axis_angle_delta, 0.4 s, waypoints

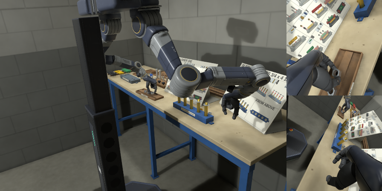R 376 -405 143, 0 -1 -100, 14 99 -1, 23, tips 16 20 124, 15 73 125, 7 43 74, -10 41 66, -21 39 60. L 405 348 36, 0 0 -100, -84 55 0, 10, tips 15 -30 124, 15 -64 125, 7 -45 63, -10 -42 56, -22 -42 51. Base. Camera -357 -979 595, 43 83 -35, 87 -48 -8

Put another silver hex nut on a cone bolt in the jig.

right position: 0.0 -0.1 0.0; gripper: 2.2; thumb: 0.0 0.0 0.0; index: 0.1 -0.1 0.0; middle: 0.0 0.0 0.0; ring: 0.0 -0.1 -0.1; little: 0.0 0.0 0.0
left position: 0.0 0.1 1.1; rotation: -0.03 -0.11 -0.99 0.5; gripper: 0.0; thumb: 0.1 -0.5 -0.1; index: 0.1 0.4 -0.1; middle: 0.0 0.1 0.4; ring: 0.0 0.1 0.4; little: 0.0 0.1 0.3
base: 0.0 0.0 0.0
